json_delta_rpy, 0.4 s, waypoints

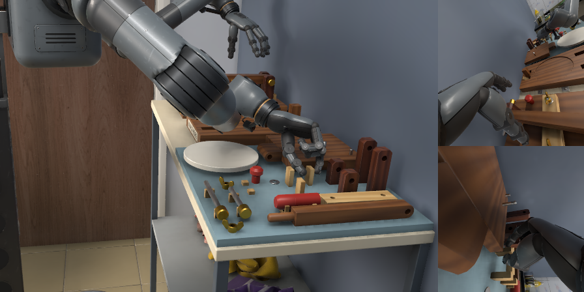R 510 -362 850, -6 -69 -72, 91 -34 25, 6, tips 16 31 124, 25 62 125, 6 43 74, -13 40 66. L 652 235 980, 9 -19 -98, -39 90 -21, 96, tips 17 13 122, 29 -106 123, 6 -107 125, -18 -107 121. Base. Camera -91 -1167 1246, 41 85 -34, 91 -41 6

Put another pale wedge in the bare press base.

{"right": {"position": {"x": -1.4, "y": -2.2, "z": 1.1}, "rotation": {"roll": 12.0, "pitch": -0.9, "yaw": -0.1}, "thumb": {"thumb_x": -0.1, "thumb_y": 0.1, "thumb_z": 0.0}, "index": {"index_x": -0.5, "index_y": 0.5, "index_z": -0.2}, "middle": {"middle_x": 0.0, "middle_y": 0.0, "middle_z": 0.2}, "ring": {"ring_x": 0.0, "ring_y": 0.1, "ring_z": 0.3}}}
